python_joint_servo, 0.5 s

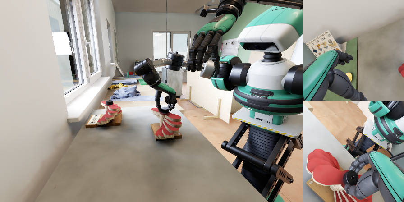R joints 123 43 -110 78 132 -114 -133, 483 -244 125, -1 1 -100, -98 18 1, 32, tips 15 20 124, 23 67 125, 6 68 125, -10 40 63, -21 39 57. L joints 132 20 -79 88 -98 98 -113, 524 -10 332, 0 0 -100, -100 0 0, 96, tips 15 12 123, 21 -106 124, 4 -106 125, -13 -107 122, -28 -104 102. Torso joints 168. Base. Camera 897 276 362, -52 -80 -29, -84 55 -2
right.servo_j([2.147, 0.745, -1.927, 1.359, 2.311, -1.988, -2.317])
right.gripper.move(0.032)
right.move_thumb(0.015, 0.020, 0.124)
right.move_index(0.023, 0.067, 0.125)
right.move_middle(0.006, 0.068, 0.125)
right.move_ring(-0.010, 0.040, 0.063)
right.move_little(-0.021, 0.039, 0.057)
left.servo_j([2.307, 0.347, -1.387, 1.532, -1.702, 1.703, -1.976])
left.gripper.move(0.096)
left.move_thumb(0.015, 0.012, 0.123)
left.move_index(0.021, -0.106, 0.124)
left.move_middle(0.004, -0.106, 0.125)
left.move_ring(-0.013, -0.107, 0.122)
left.move_little(-0.028, -0.104, 0.102)
torso.move(0.168)
base.move(0.000, 0.000, 0.000)

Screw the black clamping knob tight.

right.servo_j([2.175, 1.021, -1.938, 1.542, 2.421, -1.530, -1.555])
right.gripper.move(0.017)
right.move_thumb(0.017, 0.037, 0.120)
right.move_index(0.022, 0.058, 0.123)
right.move_middle(0.006, 0.059, 0.122)
right.move_ring(-0.010, 0.040, 0.058)
right.move_little(-0.021, 0.040, 0.053)
left.servo_j([2.290, 0.352, -1.396, 1.542, -1.708, 1.691, -1.971])
torso.move(0.174)
